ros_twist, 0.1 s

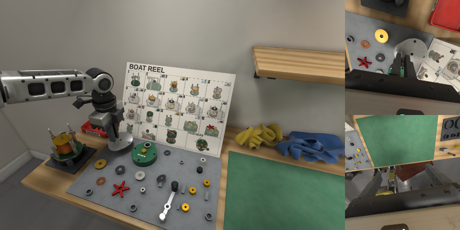R 370 -330 363, 0 0 -100, 0 -100 0, 110. L 501 316 78, 0 0 -100, 100 -8 0, 9. Base. Head 13 36. Camera 126 20 481, 79 18 -58, 23 -97 0

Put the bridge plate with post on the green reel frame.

right_twist: {linear: {x: 0.000, y: 0.000, z: 0.000}, angular: {x: 0.00, y: 0.00, z: 0.00}}
right_gripper: {position: 0.110}
left_twist: {linear: {x: -0.007, y: 0.008, z: 0.216}, angular: {x: 0.00, y: 0.00, z: 0.00}}
left_gripper: {position: 0.000}
cmd_vel: {linear: {x: 0.000, y: 0.000}, angular: {z: 0.00}}
head: {pan: 0.00, tilt: 0.00}
